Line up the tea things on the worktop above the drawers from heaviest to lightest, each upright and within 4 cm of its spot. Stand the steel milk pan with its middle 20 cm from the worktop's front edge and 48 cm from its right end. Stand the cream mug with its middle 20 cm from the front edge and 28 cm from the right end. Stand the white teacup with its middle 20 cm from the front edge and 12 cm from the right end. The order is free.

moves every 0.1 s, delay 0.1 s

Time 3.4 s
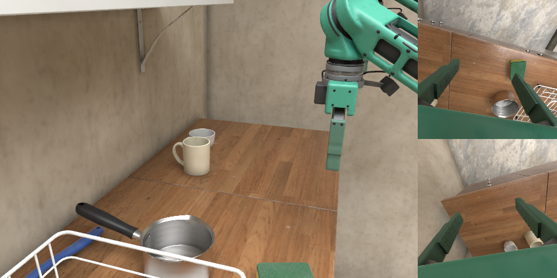C521 R607547519499600501466500406104e670519459 L557570416501600499467500406104e622542356

hold
R500502500 L500502500
R500508500e500507500 L500508500e500507500
R500515500e500515500 L500515500e500515500
R500523500e500523500 L500523500e500522500
R500528500e500528500 L500528500e500527500
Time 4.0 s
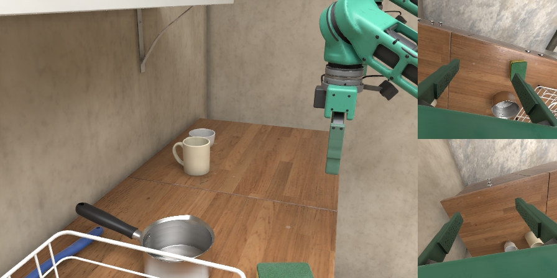C521 R607551519499600501466500406104e670524459 L557574416501600499467500406104e622547356

R500528500e500528500 L500528500e501527500
R500526500e500525500 L500525500e500525500
R500522500e500522500 L500522500e500523500
R500523500e500523500 L500524500e500524500
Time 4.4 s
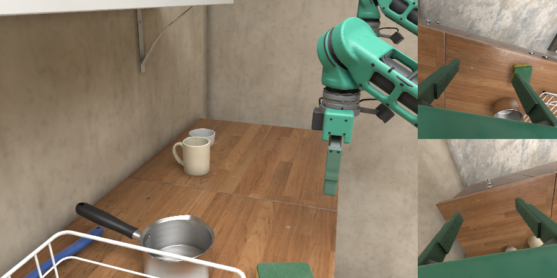C521 R607561519499600501466500406104e670534459 L557584416501600499467500406104e622557356

R500525500e500525500 L500525500e500524500
R500525500e500525500 L500524500e500524500
R500524500e500524500 L500523500e500524500
R500522500e500523500 L500522500e500523500
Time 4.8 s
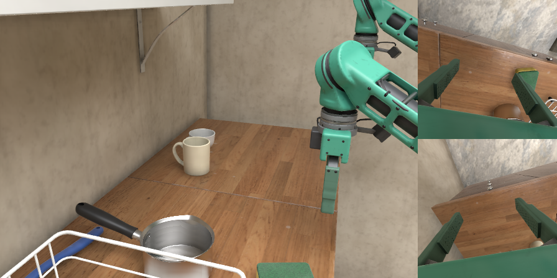C521 R607570519499600501466500406104e670542459 L557593416501600499467500406104e622564356

R500521500e500521500 L500521500e500522500
R500516500e499517501 L500516500e499518501
Re500509500 Le499511501
hold
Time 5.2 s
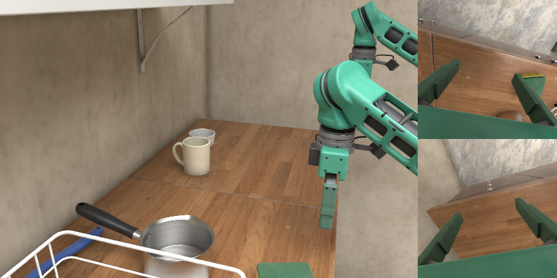C521 R607578519499600501466500406104e670550459 L557601416501600499467500406104e622574356

R500500500
L500501500
hold
hold
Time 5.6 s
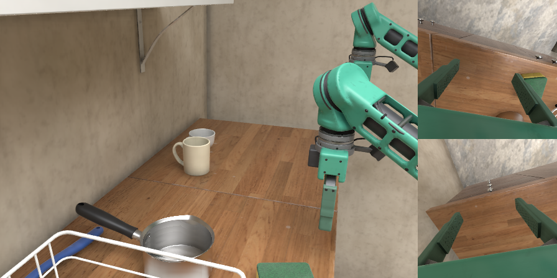C521 R607578519499600501466500406104e670550459 L557601416501600499467500406104e622574356

B501500503
B503500512
B506500525
B510500540
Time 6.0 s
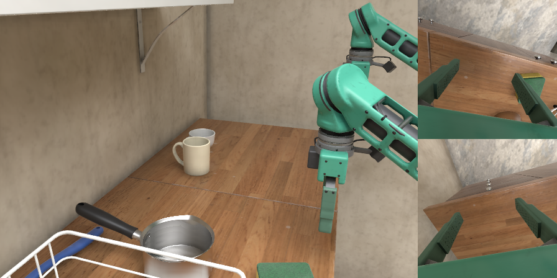C521 R601578517499600501470500405104e666550459 L555601413501600499470500404104e621574355

B513501552
B516501563
B517501569
B519501574
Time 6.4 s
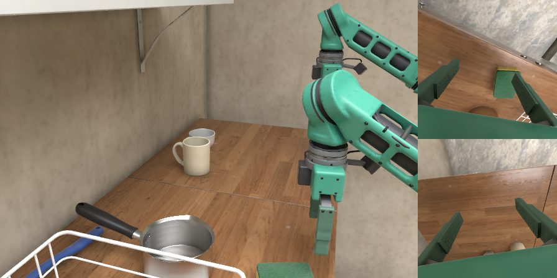C521 R576578506499600500484500401104e653550459 L547601396501600500485500401104e621574350

B519501575
B518501574
B517501569
B515501560
